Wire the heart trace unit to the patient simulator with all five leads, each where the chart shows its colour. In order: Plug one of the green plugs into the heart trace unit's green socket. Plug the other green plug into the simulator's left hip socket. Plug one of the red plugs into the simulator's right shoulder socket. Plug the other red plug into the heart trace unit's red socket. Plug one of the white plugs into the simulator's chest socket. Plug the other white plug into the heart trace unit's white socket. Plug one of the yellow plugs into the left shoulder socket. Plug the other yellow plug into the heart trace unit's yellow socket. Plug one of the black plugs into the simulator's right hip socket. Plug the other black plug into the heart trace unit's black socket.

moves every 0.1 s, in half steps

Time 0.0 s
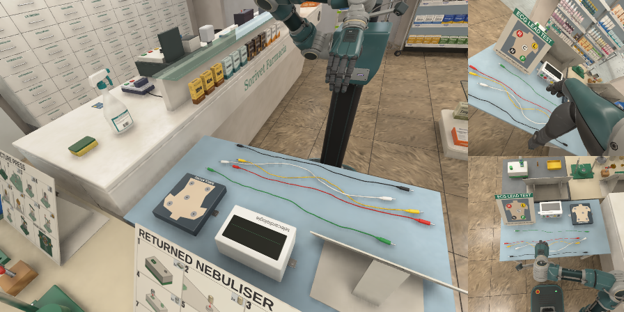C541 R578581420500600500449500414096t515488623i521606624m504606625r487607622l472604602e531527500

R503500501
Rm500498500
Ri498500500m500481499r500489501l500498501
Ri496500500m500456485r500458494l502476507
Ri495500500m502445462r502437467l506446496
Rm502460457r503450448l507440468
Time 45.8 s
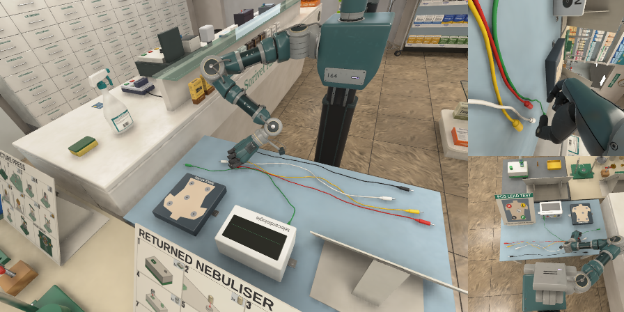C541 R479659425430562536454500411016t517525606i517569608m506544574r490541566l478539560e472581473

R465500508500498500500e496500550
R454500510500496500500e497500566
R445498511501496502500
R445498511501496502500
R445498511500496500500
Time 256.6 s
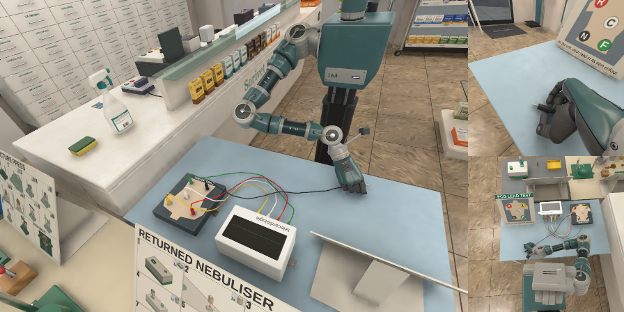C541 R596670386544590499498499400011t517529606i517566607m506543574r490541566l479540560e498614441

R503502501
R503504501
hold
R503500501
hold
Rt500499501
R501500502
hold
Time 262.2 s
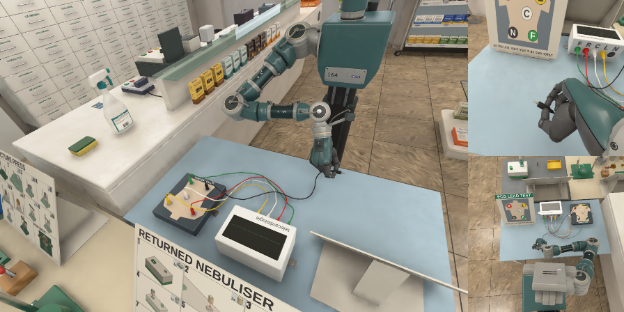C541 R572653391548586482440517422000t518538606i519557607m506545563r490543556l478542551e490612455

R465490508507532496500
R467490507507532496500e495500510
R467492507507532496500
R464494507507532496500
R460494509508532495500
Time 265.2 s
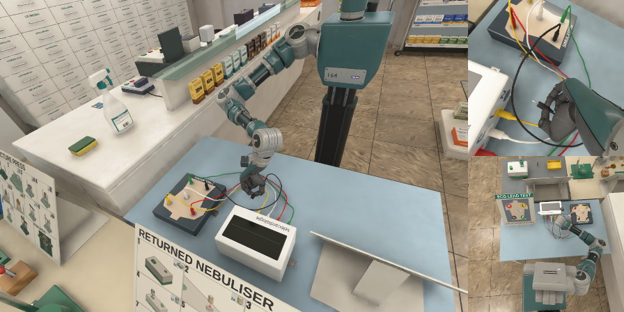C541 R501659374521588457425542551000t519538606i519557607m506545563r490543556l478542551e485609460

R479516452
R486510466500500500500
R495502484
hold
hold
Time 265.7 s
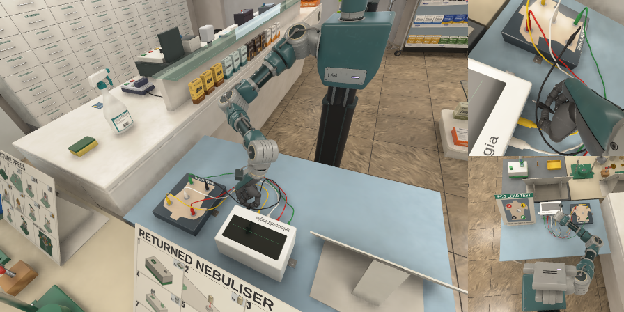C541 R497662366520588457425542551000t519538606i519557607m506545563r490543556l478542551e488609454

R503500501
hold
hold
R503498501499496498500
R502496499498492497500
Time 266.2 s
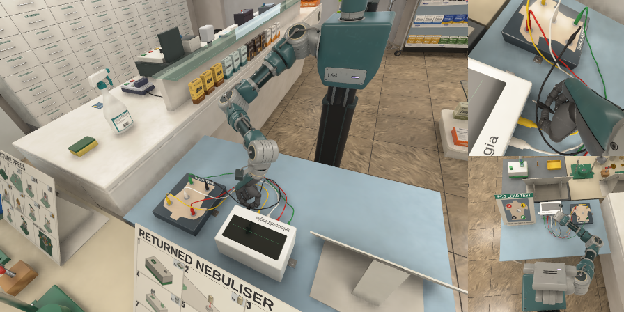C541 R497662366521588457424542550000t519538606i519557607m506545563r490543556l478542551e487609454

R501496497497488495500
R501496497497486495500t503518490i504482487
R500498496497484495500
R501498497497486495500
R501498497498490497500e493492504
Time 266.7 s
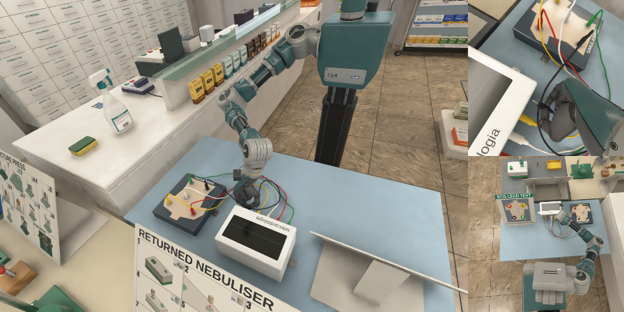C541 R497661365530586458421547540000t519538606i518557607m506545563r490543556l478542551e486608456

R502498499499494498500
hold
hold
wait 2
R499498498
R498498497
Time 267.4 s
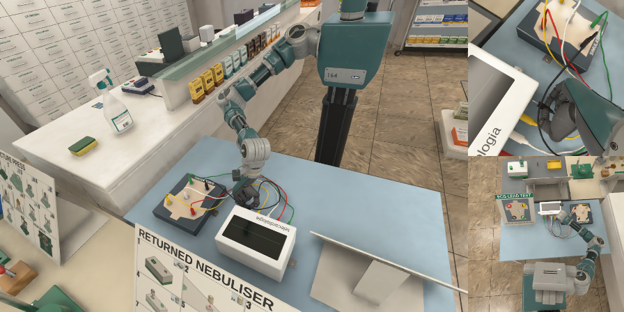C541 R497661365532585459421548537000t519538606i518557607m506545563r490543556l478542551e485607457

R500498496
R501498494
R501498494
R501498494t502519488i504483489
R501498494
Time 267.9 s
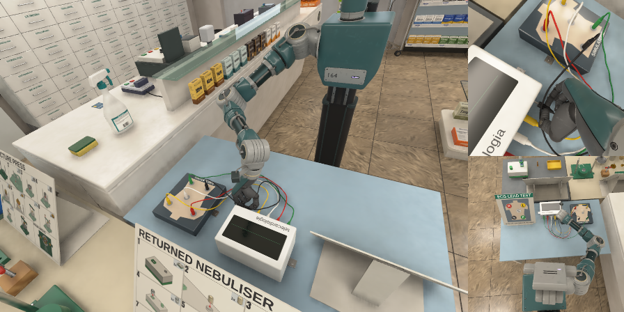C541 R496661364532585459421548538000t518538606i518557607m506545563r490543556l478542551e486607455

hold
R501500497
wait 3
Rt503521486i505480486
R501498497
R500498496
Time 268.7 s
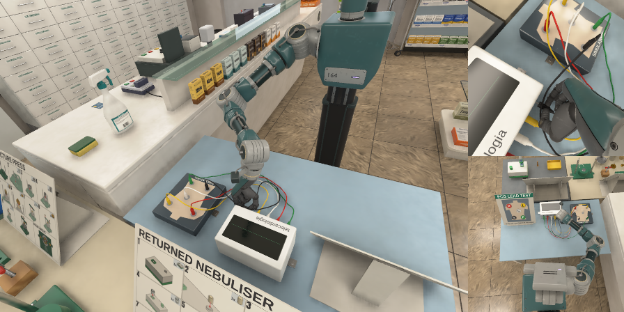C541 R496661363532585459421548537000t518538606i518557608m506545563r490543556l478542551e486607455

R500498496
R498498494
hold
R501498494
R501500494
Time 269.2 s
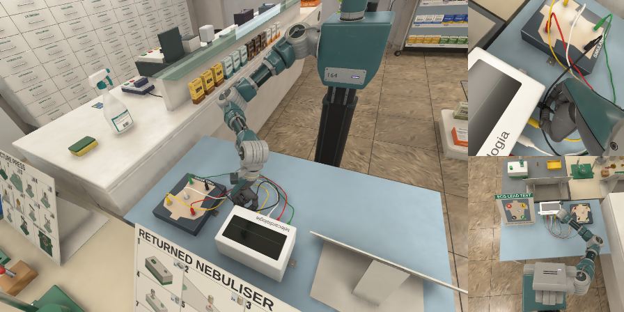C541 R495661362532585459421548538000t518538606i518557607m506545563r490543556l478542551e486607454

R500500493
R500498493
R500498493
R499498491
R499498491
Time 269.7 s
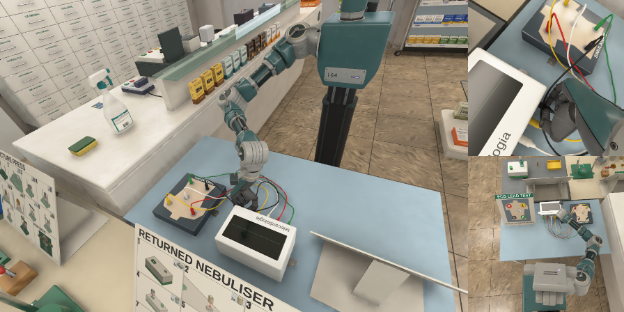C541 R495661362532585459421548538000t517538606i518557607m506545563r490543556l478542551e487607453

R499498491
R499498491
R498498489
hold
R500498488
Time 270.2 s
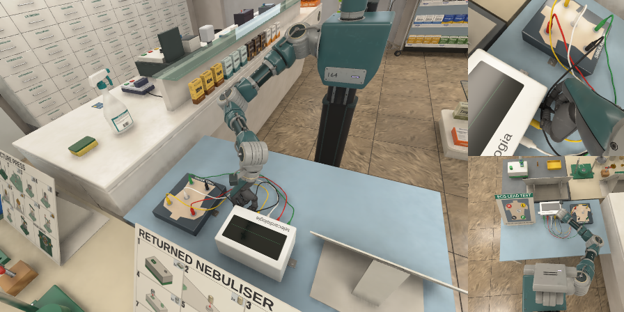C541 R495661361532585459421548538000t516538606i518557607m506545563r490543556l478542551e487607453

R499498487
hold
R500498488
hold
R500498488
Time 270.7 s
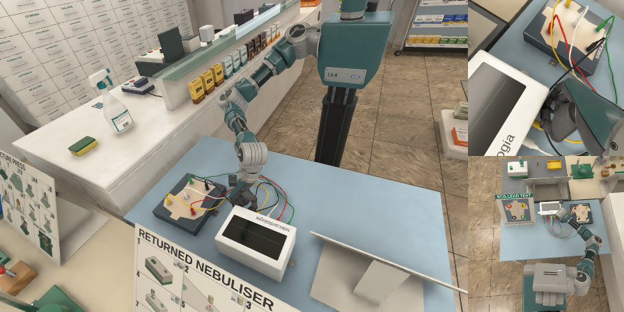C541 R494661361532585459421548538000t516538606i518557607m506545563r490543556l478542551e487607452

R499498487
hold
R499498487
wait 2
R498498489
R500498493
R501498494
R503498498
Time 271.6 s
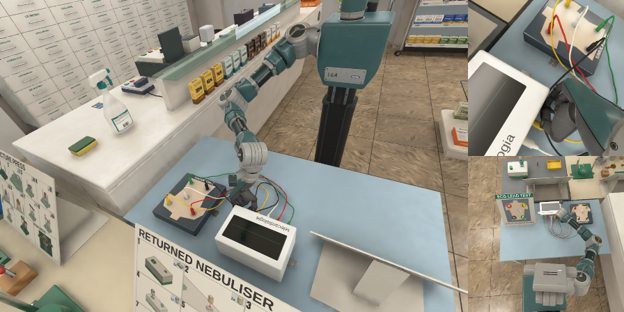C541 R494661360532585459421548538000t516538606i518558607m506545563r490543556l478542551e487607452

R504498500
R506498501
R507498503
R508498505
hold
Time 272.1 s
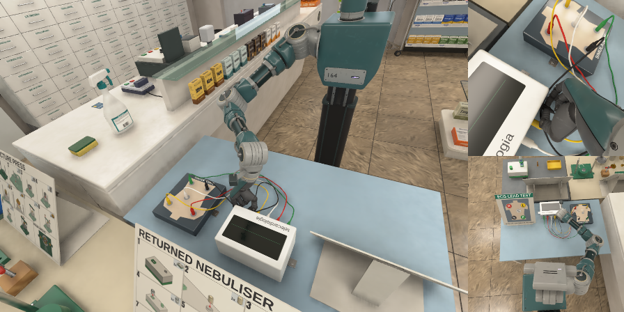C541 R495661361532585458421548538000t517538606i518557608m506545563r490543556l478542551e487607453

hold
hold
hold
hold
hold
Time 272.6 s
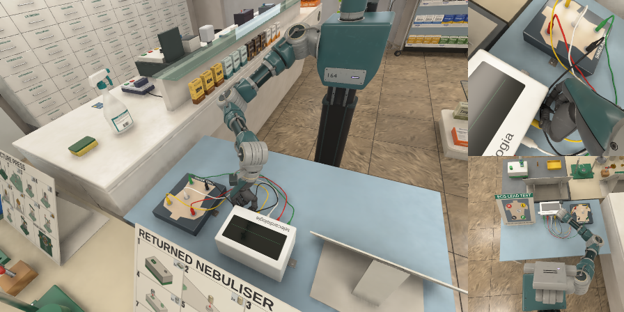C541 R495661361532585458421548538000t518538606i518558608m506545563r490543556l478542551e487607453

hold
R503498501
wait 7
Rt503521485
Rt502518488i504483488m500500501r500499501l501499501
Rt501506496i502494495m500499506r500499502l500500503
Rt500494501i500505499m500498508r500497506l501498507
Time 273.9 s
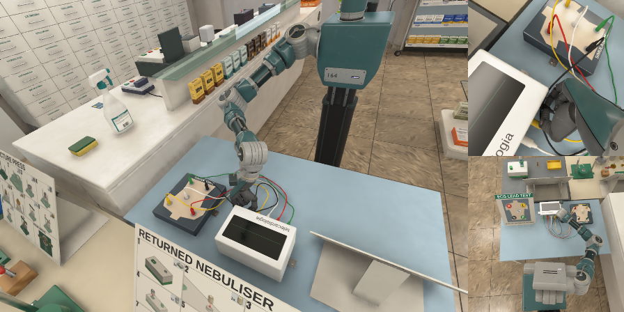C541 R495661361532585459421548538000t518538606i519558607m506544566r490542558l478542553e487607453

Rt500490502i499508500m500500506r500498506l500498504
Rt499488503i498508501m500500506r500499504l500499502
Rt500493501r500500502l500500502
Rt500499499i500501500r500500502
Rr500500502
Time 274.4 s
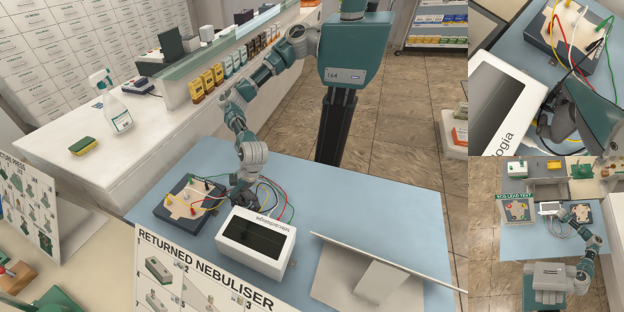C541 R495661361532585459421548537012t518527607i517567608m506543574r490540564l478540558e487607453

Ri500499500r500500502l500500501
Rr500500502
R502498503l500499501
R504494509
R505488516
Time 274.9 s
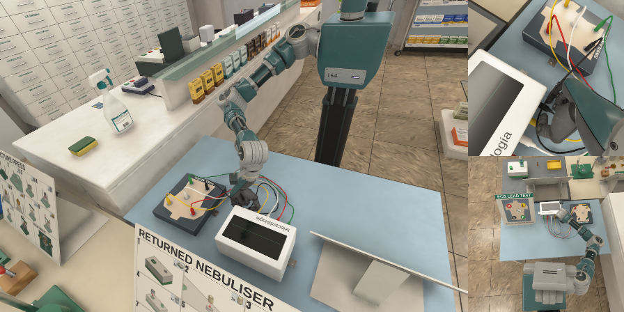C541 R495660362532585459421548537011t518528607i517566608m506543574r490540566l478539560e486607454

R503484519
R500482519l501500500
R499480517
R499480517
R499480517
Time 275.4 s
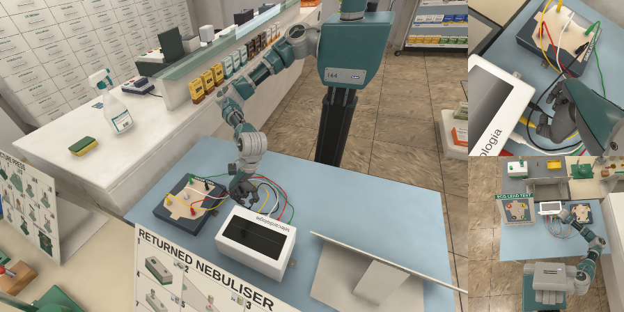C541 R495656367532585459421548538011t518528607i517566608m506543574r490540566l479539560e484606458

R501484516
R500488512
R502492506
hold
hold
hold
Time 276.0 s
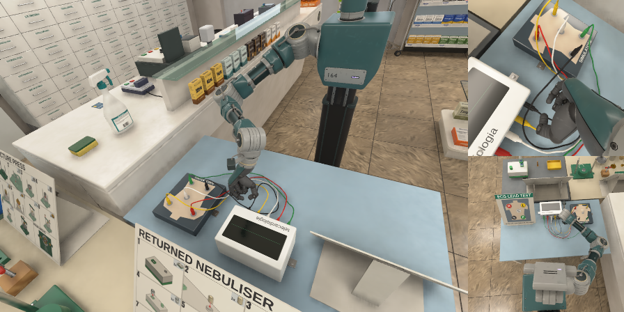C541 R494654368532585459421548538011t518528607i517566608m506543574r490540566l479539560e483605460

R509490506500498500500
R514478515501496502500
R524462527500494504500
R530450535502494506500t500497500i500503500
R535446539502492506500t499493500i499506500
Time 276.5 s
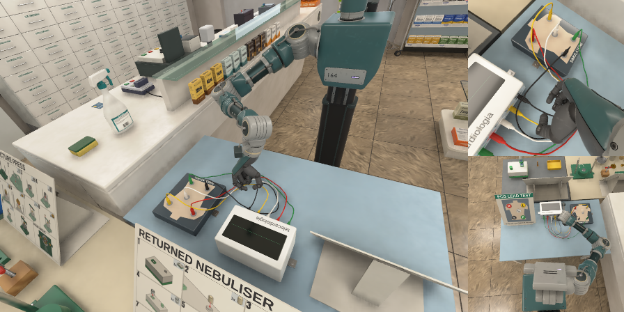C541 R499646374531586460418545535014t518527606i517568608m506543574r490540566l479539560e481603462

R536448541502490506500t500498500i500502500
R538454545503486508500t499494500i499505500e485478517
R540458548505482511500t500497500i500503500
R542460551504480514500t498492501i499508500
R545464552505476516500t500498500i500502500
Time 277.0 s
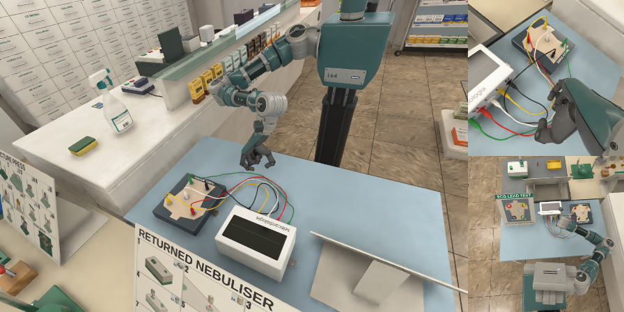C541 R508635386528590467410536523026t516518607i516576608m506543574r490540566l479539560e478599466

R545464552505476516500t499494502i499506502e485466507
R545464552505476516500t500498501i500502500e481446503
R543464553504476517500t499493507i499507507e481438500
R545466555505476516500i499504505e484440494
R545468552505476516500t499493509i499508511e488440489
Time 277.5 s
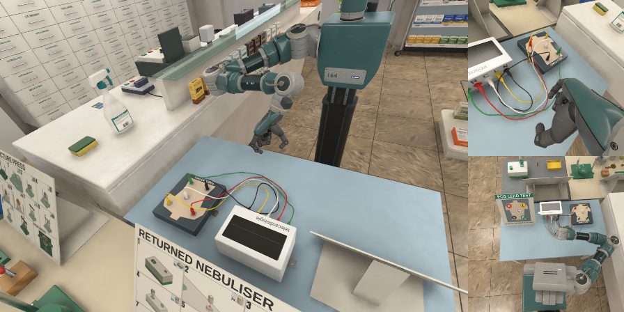C541 R519626400520595475403522504037t516511614i515583615m506543574r490540566l479539560e475587466

R544470550505476516500t500491510i500510511e492442484
R535476539506480513500t500486509i500514509e495448484
R523484528505486508500t500485505i501511504e496458491
R511490514t503486500i501511499
Rt500492499
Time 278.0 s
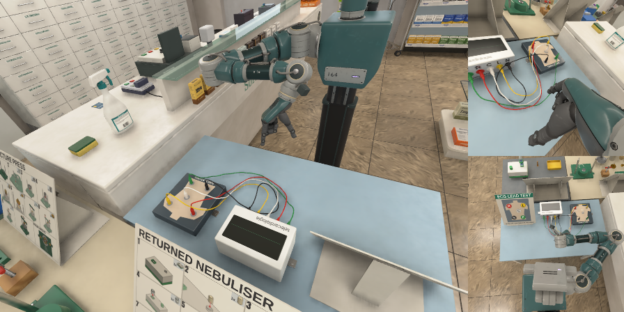C541 R524622408515597480401514492068t517491624i515603625m506543574r490540566l479539560e473575462

R504500502500500500500t499496499
hold
hold
hold
hold
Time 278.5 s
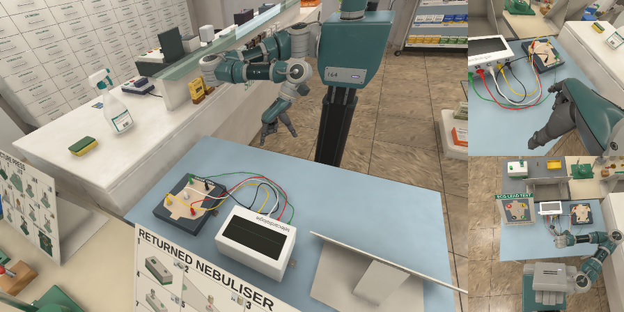C541 R525622408516597480401514492071t515488623i516605624m506543574r490540566l479539560e473576462

hold
hold
hold
hold
hold
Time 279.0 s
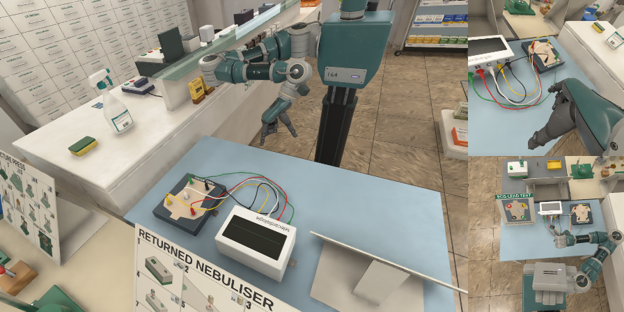C541 R525622408516597480401514492071t515488623i516605624m506543574r490540566l479539560e473576462

done
